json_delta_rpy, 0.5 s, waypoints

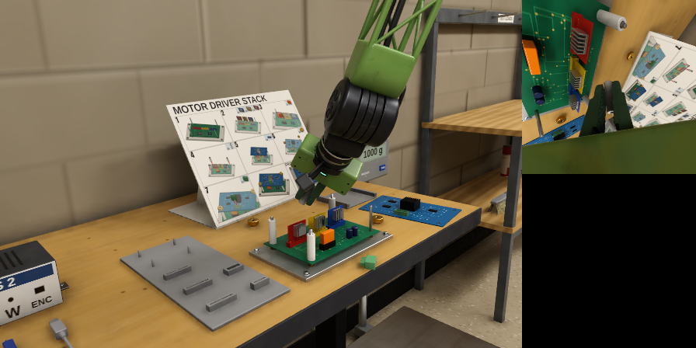R 912 85 887, 53 -39 -75, 85 19 50, 13. Base. Camera 649 840 1157, 41 -88 -26, -91 -41 -5

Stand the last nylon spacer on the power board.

{"arm": {"position": {"x": -94.9, "y": -33.5, "z": 14.7}, "rotation": {"roll": -9.6, "pitch": 22.4, "yaw": 33.8}, "grip": 0.00}, "base": {"forward": 0.0, "left": -0.1, "turn_left": 0.0}}
